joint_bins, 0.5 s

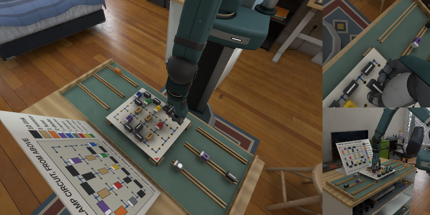R joints 0 41 115 23 -77, 466 -31 104, -14 -59 -80, 18 78 -60, 10, tips 17 47 121, 22 70 99, 5 73 105. Torso joints 716. Base. Camera 785 68 599, -53 -20 -83, -43 90 5

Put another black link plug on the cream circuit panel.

130 141 125 117 121 0 128 128 128 128 128 128 128 128 128 128 128 128 128
